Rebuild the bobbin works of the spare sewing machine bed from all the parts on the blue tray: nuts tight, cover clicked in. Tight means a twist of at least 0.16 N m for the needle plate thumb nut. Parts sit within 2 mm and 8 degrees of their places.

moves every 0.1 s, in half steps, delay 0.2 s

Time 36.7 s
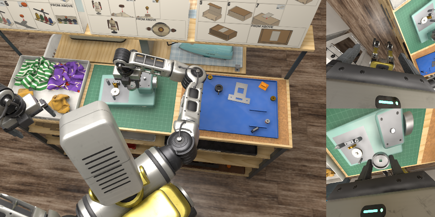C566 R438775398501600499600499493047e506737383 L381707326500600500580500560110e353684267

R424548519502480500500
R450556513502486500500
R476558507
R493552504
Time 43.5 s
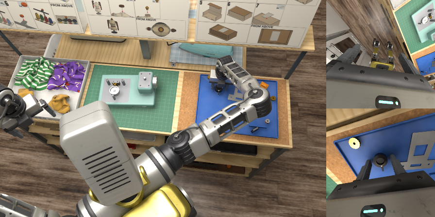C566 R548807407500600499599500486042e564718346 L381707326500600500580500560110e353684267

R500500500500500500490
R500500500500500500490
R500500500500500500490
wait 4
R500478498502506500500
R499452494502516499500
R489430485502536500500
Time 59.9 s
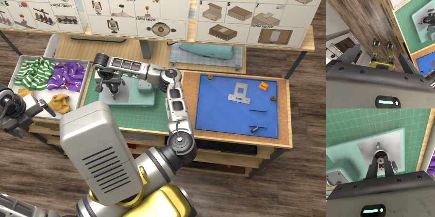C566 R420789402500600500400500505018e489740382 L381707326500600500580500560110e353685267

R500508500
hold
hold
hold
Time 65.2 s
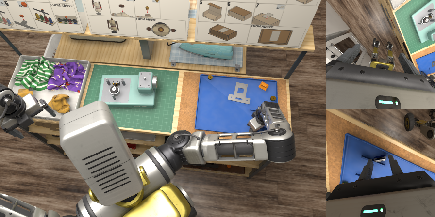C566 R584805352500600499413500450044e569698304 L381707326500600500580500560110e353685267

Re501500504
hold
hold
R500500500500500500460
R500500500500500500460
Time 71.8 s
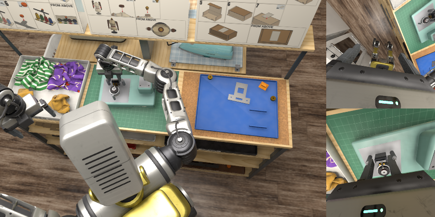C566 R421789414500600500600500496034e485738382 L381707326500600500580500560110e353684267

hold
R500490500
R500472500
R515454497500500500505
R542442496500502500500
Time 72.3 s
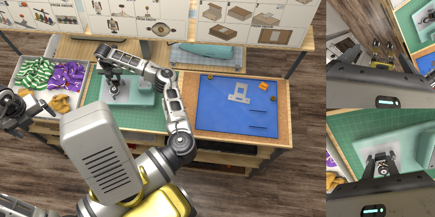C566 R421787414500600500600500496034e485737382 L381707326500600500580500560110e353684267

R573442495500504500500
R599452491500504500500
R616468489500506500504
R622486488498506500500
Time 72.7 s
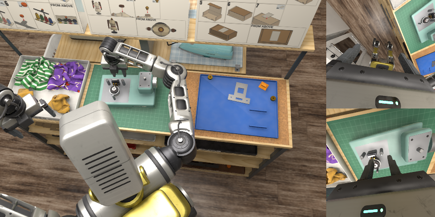C566 R435775413500600500600500494039e500734384 L381707326500600500580500560110e353684267

R624498489499506498503
R624500489
R626502489498506500503
R626502489500506500500
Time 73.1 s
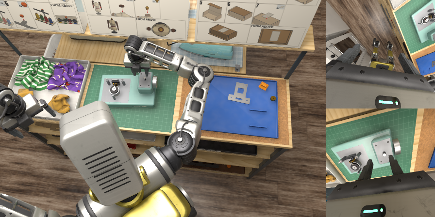C566 R462773410500600500600500490046e525733379 L381707326500600500580500560110e353684267

R624506489500506500504
R624512489498506500500
R622518490498506500503
R620522490500504498500
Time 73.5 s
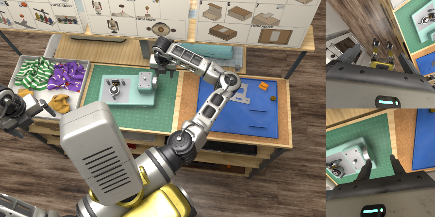C566 R492775408499600500599501485056e548728367 L381707326500600500580500560110e353684267

R620526488500504498503
R622528488500506500500
R622528490500506500504
R620528490500506500500e534476436
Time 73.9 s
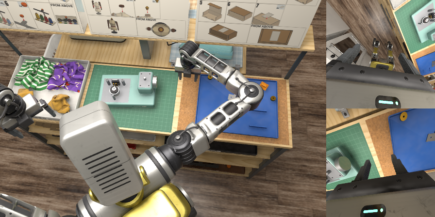C566 R515780405500600500598500482059e562720350 L381707326500600500580500560110e353684267

R620528490500506500503e526480442
R619528492500506500500
R620530490500506498503
R620530490500506498500
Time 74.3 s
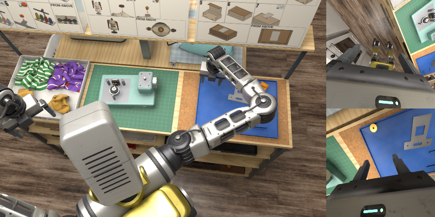C566 R542786403499600500597501478066e568715338 L381707326500600500580500560110e353685267

R615532491500506498503
R605536490500506500500
R580542492
R544548498
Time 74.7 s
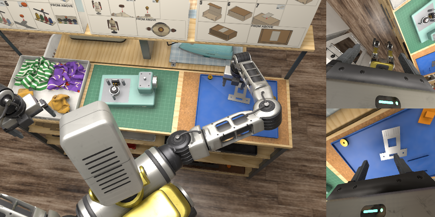C566 R567793400500600500596500473072e570713333 L381707326500600500580500560110e353684267

R515540499500500498500
R502518500
hold
hold
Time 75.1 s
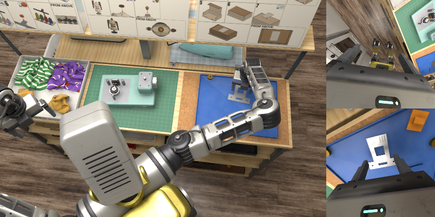C566 R573801400500600500596500473072e569715335 L381707326500600500580500560110e353684267

hold
hold
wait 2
R502518500e501514506
R504536499
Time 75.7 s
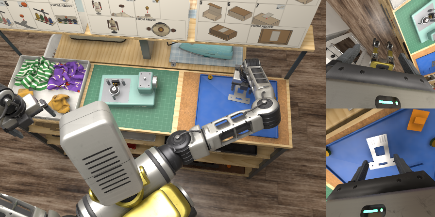C566 R572801400500600500596500473072e569715335 L381707326500600500580500560110e353684267

R502540500
R502532500
hold
R500504498
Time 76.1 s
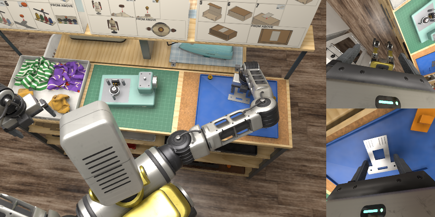C566 R573809400500600500596500473072e569718337 L381707326500600500580500560110e353684267

hold
R500502500500500500460
R500502500500500502460
R500502500500500502460
R500502500500500500490
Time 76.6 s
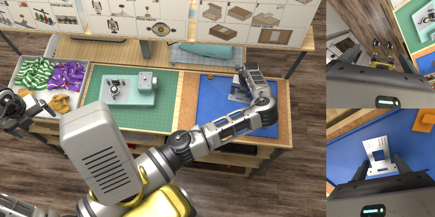C566 R573809400500600500596500473056e568718338 L381707326500600500580500560110e353684267

R500502500500500500490
R500502500500500502490
hold
hold
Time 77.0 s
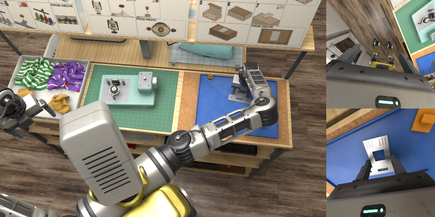C566 R573809400500600500596500473055e568718338 L381707326500600500580500560110e353684267

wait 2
R498480501500506500500
R496454501500516502500
R484428500500534502500
R463418501500552500500
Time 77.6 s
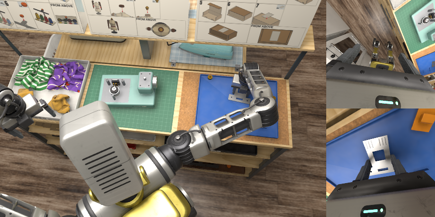C566 R573806400500600500595500470055e569716336 L381707326500600500580500560110e353684267

R425434503498560500500
R394458505498562501500e497492505
R379470506500562500500e494502517
R377470506500562500500e492508525
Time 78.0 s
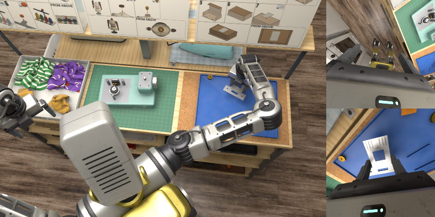C566 R561791401500600500577500436055e569712334 L381707326500600500580500560110e353684267

R378470504500564502500e490514533
R377470506500564502500
R377470506500564500500
R378470504500562500500
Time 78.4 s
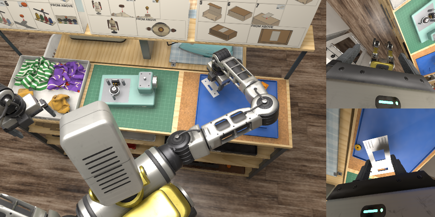C566 R531784402500600500534500406055e567715341 L381707326500600500580500560110e353684267

R380470504500562502500
R379470506500564502500
R377472506498564500500
R375476505500564500500
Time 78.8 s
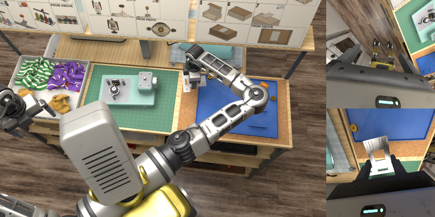C566 R505777403500600500487500401055e559723355 L381707326500600500580500560110e353684267

R375482505500564500500
R375488505500564500500
R376494503500562500500e397526562
R376498503500562500500
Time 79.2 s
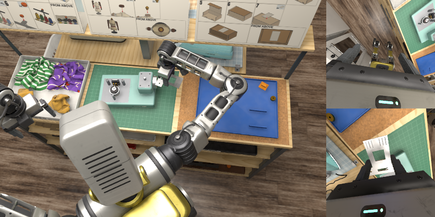C566 R481774404500600499448500415055e540733372 L381707326500600500580500560110e353684267

R375498505500562502500
R375500505500564502500
R376502503502562500500e389492525
R380508504502560500500e393486516
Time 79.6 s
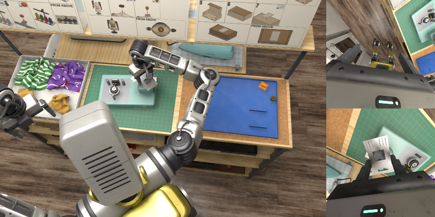C566 R450773406500600499412499453055e515737382 L381707326500600500580500560110e353684267

R390520504502558500500
R404534504500552500500
R433540505500538502500
R462538503500522502500
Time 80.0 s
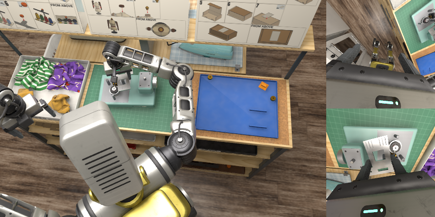C566 R426777406500600500400500494055e493736383 L381707326500600500580500560110e353684267

R485524503502510500500
hold
hold
hold
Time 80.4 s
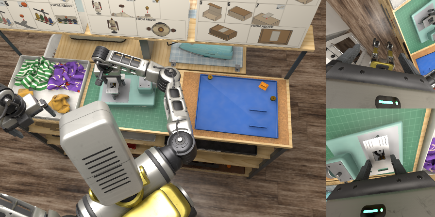C566 R421783407500600500400500504055e488738382 L381707326500600500580500560110e353684267

hold
R500500500
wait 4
R500500498
R499504498500502500500
R497508497
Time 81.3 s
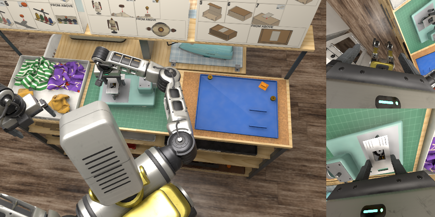C566 R421783407500600500400500504055e488738382 L381707326500600500580500560110e353684267

R497510497
R499510498
R500510498
R500510500
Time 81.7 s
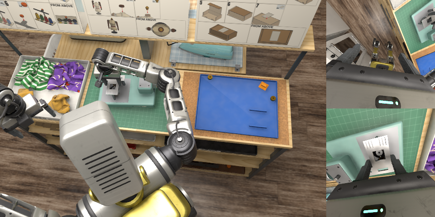C566 R420785406500600500400500505055e488739382 L381707326500600500580500560110e353684267

R500510500
R500510500
R500510500
R500508500
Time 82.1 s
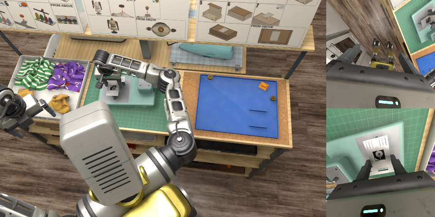C566 R420788406500600500400500505055e488740382 L381707326500600500580500560110e353684267

hold
hold
hold
R500498500498502501514
R500500500498502501507
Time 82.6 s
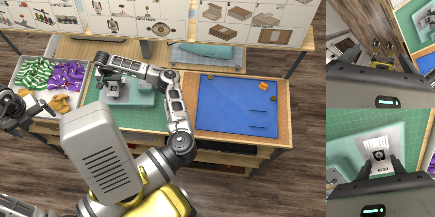C566 R420789406500600500400500505055e488741382 L381707326500600500580500560110e353684267

R502500500500500500500
hold
R500490500
R500472500
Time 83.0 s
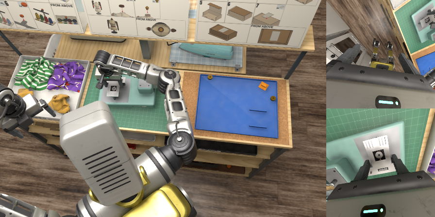C566 R420789406500600499400500505062e488741382 L381707326500600500580500560110e353684267

R516456502502488500500
R546448505502464499503
R574450509504444499496
R592460512504432499500
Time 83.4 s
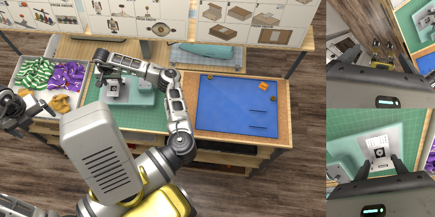C566 R423782406500600501400500498062e492737383 L381707326500600500580500560110e353684267

R600472512505426497500
R602482512505424495500
R604490513505424495496
R606496513505424495500
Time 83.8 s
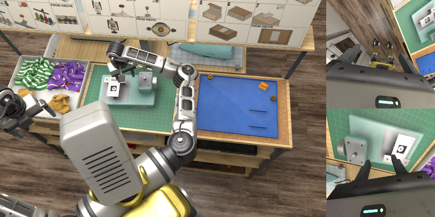C566 R443774409500600505414502449058e512734383 L381707326500600500580500560110e353684267

R606500513506424493500
R606502511504424491500
R605504509504424491496
R603512506504424491500
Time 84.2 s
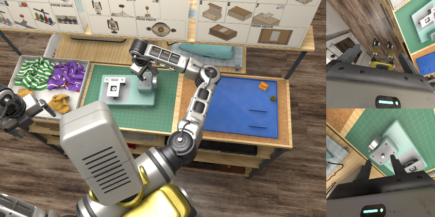C566 R469773412501600510463509408054e533731376 L381707326500600500580500560110e353684267

R598524501504424491500
R594538494505424489500
R593544498505426489496
R595540508505426487500
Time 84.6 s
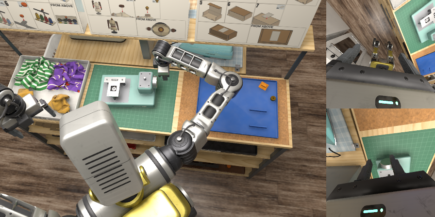C566 R488777412501599513512513402050e550728365 L381707326500600500580500560110e353684267

R597534515505424487500
R600532520503424486500
R602530520504424484496
R602530520506426483500
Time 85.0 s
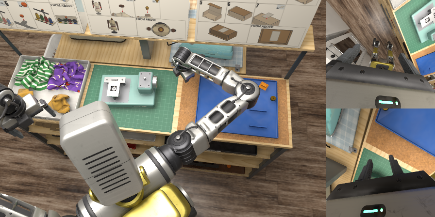C566 R509786414502598518564512424046e560722353 L381707326500600500580500560110e353684267

R596534521504428482500e521488466
R587540523504432484500
R564544524503448488500
R536548521502474492500
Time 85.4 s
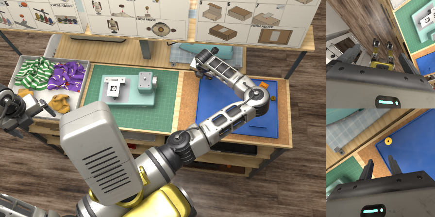C566 R531793418503598522595504469042e565719346 L381707326500600500580500560110e353685267

R513538515500494498503
R504518507
R501502502500500500495
hold
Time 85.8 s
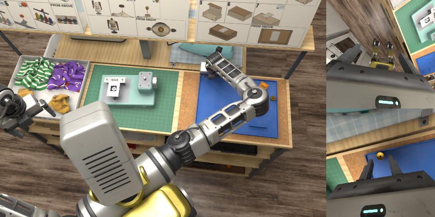C566 R538802422503597523599501486045e563720348 L381707326500600500580500560110e353685267

hold
hold
hold
hold
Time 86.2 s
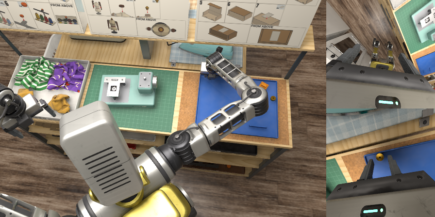C566 R538801422503597523599500486040e563720349 L381707326500600500580500560110e353685267

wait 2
R499514504502500499500
R501528506
R501530504
R501524502
R500514500
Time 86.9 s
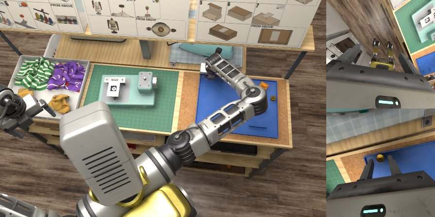C566 R538806423503597524599500486040e562722350 L381707326500600500580500560110e353685267

hold
R500500500
R500500500500500500460
hold
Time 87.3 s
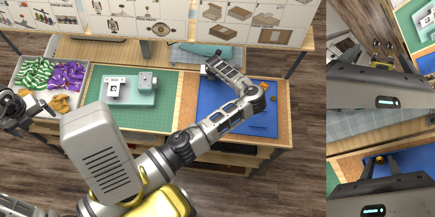C566 R538808423503597524599500486040e562722351 L381707326500600500580500560110e353685267

hold
hold
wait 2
R500480498
R499456496498496500500
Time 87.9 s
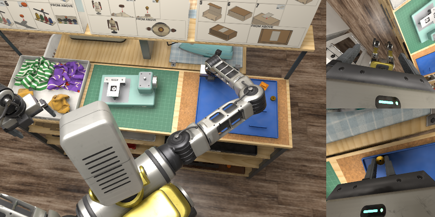C566 R538808423503597524599500486022e562722351 L381707326500600500580500560110e353685267

R491434487498486500500
R476422480498478500500
R439430481498472500500
R404446487496470499500
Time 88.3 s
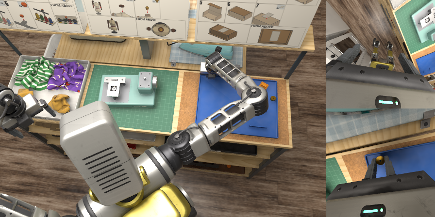C566 R537797421502597524600500493022e564719346 L381707326500600500580500560110e353685267

R386456493496470499500
R382458494498468500500
R381458492498468501500
R381460490498470501500
